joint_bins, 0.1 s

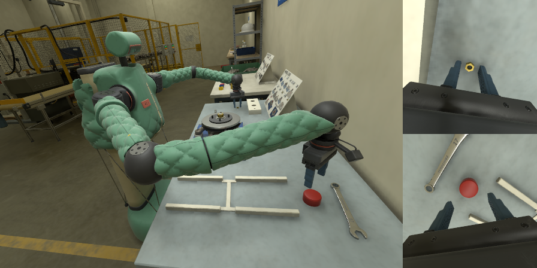R joints 82 48 -74 71 -99 97 -115, 939 -464 104, 0 0 -100, -67 -74 0, 72. L joints 80 77 -87 114 85 -84 -42, 656 490 20, 0 0 -100, -98 -19 0, 36. Torso joints 562. Base. Camera 729 -973 535, -24 86 -45, 97 21 -12

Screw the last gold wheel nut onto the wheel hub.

128 128 128 128 128 128 128 166 127 128 128 128 128 129 128 84 128 128 128 128
